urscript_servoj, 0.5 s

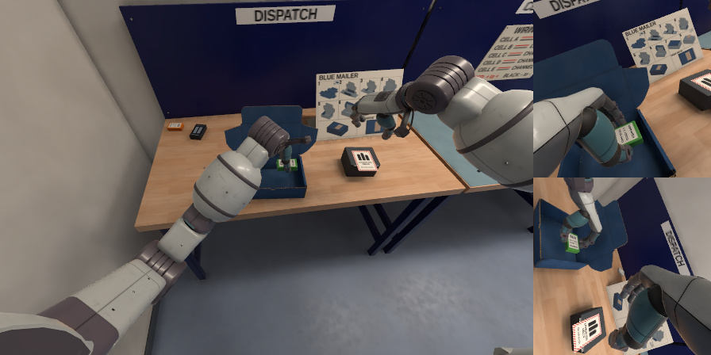R joints 57 59 -46 116 49 -69 -4, 684 -298 283, 32 -34 -88, 73 68 0, 72, tips 21 12 154, 30 104 155, 6 104 154. L joints 37 12 -36 106 11 -87 50, 674 -40 126, 2 -24 -97, -100 -8 0, 40, tips 22 -27 153, 30 -87 155, 6 -88 155. Torso joints 568. Base. Camera 106 4 694, 65 3 -76, 5 -100 0
servoj([0.9999, 1.0272, -0.8027, 2.0274, 0.8567, -1.2044, -0.0667]) # right
rq_move(101) # right
set_thumb([0.021, 0.012, 0.154]) # right
set_index([0.030, 0.104, 0.155]) # right
set_middle([0.006, 0.104, 0.154]) # right
servoj([0.6433, 0.2121, -0.6288, 1.8507, 0.1964, -1.5204, 0.8702]) # left
rq_move(170) # left
set_thumb([0.022, -0.027, 0.153]) # left
set_index([0.030, -0.087, 0.155]) # left
set_middle([0.006, -0.088, 0.155]) # left
set_torso([0.568])
set_base([0.000, 0.000, 0.0000])

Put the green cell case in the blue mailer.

servoj([0.5744, 0.2191, -0.6456, 1.7742, 0.1554, -1.3838, 0.8684]) # left
rq_move(202) # left
set_thumb([0.023, -0.044, 0.150]) # left
set_index([0.030, -0.076, 0.153]) # left
set_middle([0.006, -0.082, 0.153]) # left
